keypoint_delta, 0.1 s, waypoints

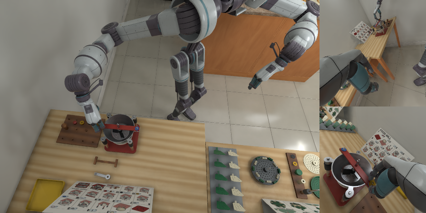R -293 926 421, 0 100 0, 34 0 -94, 14, tips 19 40 152, 35 74 154, 9 75 153. L 587 887 668, -3 100 1, 78 2 62, 23, tips 21 -28 153, 22 -88 154, 9 -54 93. Base. Camera 1113, 3 87 50, 100 -3 0

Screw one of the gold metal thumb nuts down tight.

R502500500510500487488499511t506525492i497490496m499489495 L500500500504501502497500496t500499500i500500500m500500499 B500500500
